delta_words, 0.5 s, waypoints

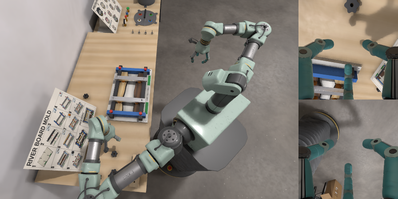R 328 831 711, 0 100 0, 91 0 40, 64, tips 0 -40 147, 35 20 147, -35 20 146. L -232 881 186, 0 100 0, -78 1 -62, 64, tips 0 40 147, 35 -20 147, -35 -20 147. Base. Camera 1002, -1 90 43, 100 1 0

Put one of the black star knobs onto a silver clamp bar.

R right 0 close 1t500499499i500500500m499500500 L right 3 down 46 near 86 ccw 2 open 1t500500500i501499500m500500500 B500500500
